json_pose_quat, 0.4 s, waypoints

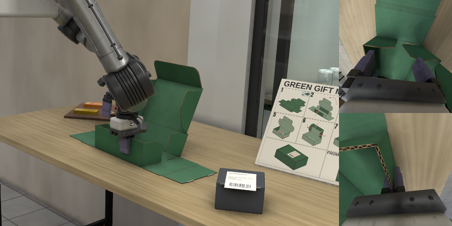R 305 -155 42, 1 0 -100, -98 -18 -1, 3. L 363 15 110, -16 -2 -99, 98 15 -16, 92. Base. Camera -422 -1490 532, 54 81 -24, 84 -54 4
{"right": {"position": [0.305, -0.155, 0.042], "rotation": [0.002, -0.767, 0.642, -0.002], "gripper": 0.003}, "left": {"position": [0.363, 0.015, 0.110], "rotation": [0.054, -0.650, -0.756, 0.058], "gripper": 0.092}, "base": [0.000, 0.000, 0.000]}

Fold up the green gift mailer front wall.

{"right": {"position": [0.304, -0.155, 0.038], "rotation": [0.001, -0.758, 0.652, -0.003], "gripper": 0.000}, "left": {"position": [0.354, 0.019, 0.082], "rotation": [0.002, -0.654, -0.756, 0.003], "gripper": 0.094}, "base": [-0.001, 0.000, 0.000]}
